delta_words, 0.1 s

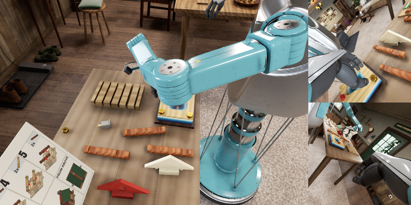R 333 545 1210, -27 94 -21, -76 -34 -56, 12, tips 16 33 125, 21 60 126, 4 60 125. L 36 602 611, -1 100 0, -91 -1 42, 37, tips 15 -20 124, 24 -72 125, 6 -73 125. Base. Camera 748, 0 72 69, 100 -1 0

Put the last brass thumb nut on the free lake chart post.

R close 1t500500500i500500500m500500500 L right 0 close 1t500500500i500500500m500500500 B500500499
